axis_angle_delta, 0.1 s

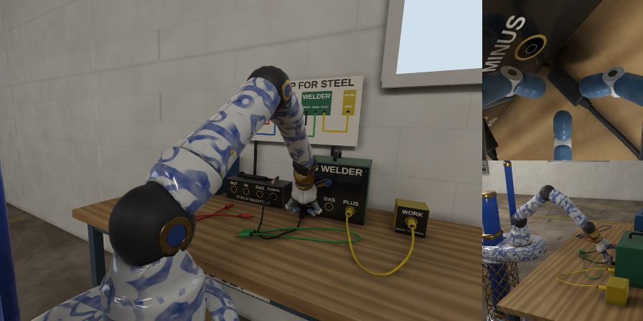R 725 -119 899, 61 5 -79, -79 -5 -61, 33, tips 0 -25 132, 21 12 132, -21 12 132. Base. Camera -186 -229 1216, 91 38 -15, 38 -92 2

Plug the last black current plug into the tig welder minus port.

position: 0.2 0.2 -0.3; rotation: 0.15 -0.12 0.98 0.2; gripper: 3.3; index: 0.0 0.0 0.0; middle: 0.0 0.0 0.0
base: 0.0 0.0 0.0
